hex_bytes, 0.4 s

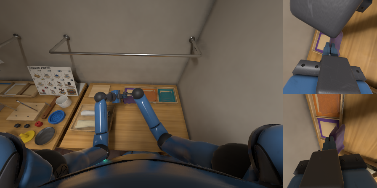R -36 657 471, -7 83 55, 9 55 -83, 3. L -134 651 456, 58 64 50, 9 56 -82, 6. Base. Camera 832, 0 81 59, 100 0 0

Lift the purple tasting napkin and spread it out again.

7F37F480884685086FFFF7D67C781D7EB855884F8C800800800
